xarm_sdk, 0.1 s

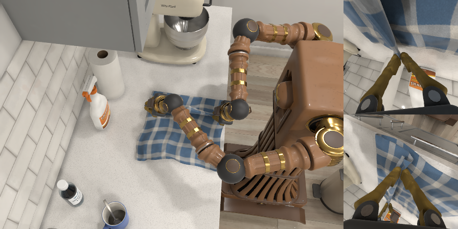R 390 65 46, 27 -39 -88, 1 92 -40, 2. L 672 64 50, 53 -37 -76, 0 90 -44, 2. Camera 487 723 1118, 7 -51 -86, -99 -14 0
right.set_servo_cartesian([390.4, 65.2, 45.5, -155.8, 14.3, -174.1])
right.set_gripper_position(13)
left.set_servo_cartesian([671.8, 63.9, 50.1, -150.3, 28.5, -165.0])
left.set_gripper_position(17)

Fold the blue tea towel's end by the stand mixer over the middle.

right.set_servo_cartesian([387.9, 74.3, 37.0, -158.3, 14.2, -174.7])
right.set_gripper_position(0)
left.set_servo_cartesian([674.1, 75.0, 39.9, -150.3, 28.7, -164.9])
left.set_gripper_position(40)
